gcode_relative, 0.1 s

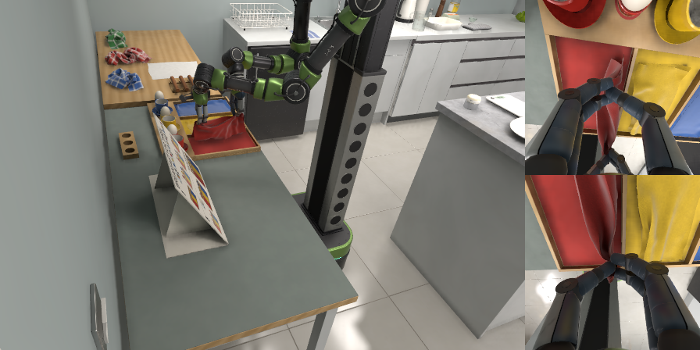R 377 -108 916, -1 0 -100, 4 -100 0, 0, tips 0 -5 141, 12 6 144, -12 7 144. L 543 -95 910, 0 0 -100, 3 -100 0, 0, tips 0 -1 140, 12 -6 146, -12 -3 144. Base. Camera 875 1280 1685, -34 -73 -60, -93 37 8

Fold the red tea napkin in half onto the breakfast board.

T1 G91 G1 X-0.4 Y0.3 Z-1.5
T2 G91 G1 X-0.6 Y-0.2 Z-2.1
